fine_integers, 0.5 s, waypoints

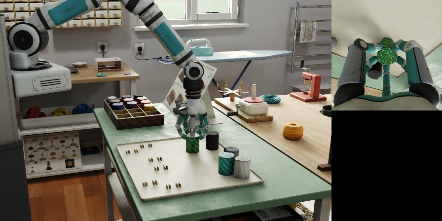R 540 -340 873, 0 0 -100, 67 75 0, 47, tips 0 -31 146, 29 -10 147, 19 26 146, -19 26 146, -30 -10 146. Base. Camera -382 -1441 1396, 56 78 -28, 81 -59 -1
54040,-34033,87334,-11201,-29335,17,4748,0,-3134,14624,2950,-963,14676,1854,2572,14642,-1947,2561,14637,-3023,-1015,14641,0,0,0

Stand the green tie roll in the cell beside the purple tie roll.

54187,-30430,95334,-11119,-29384,2,3255,0,-2124,14221,1340,-389,13945,912,1271,14002,-950,1259,14006,-1492,-507,14012,-10,13,1
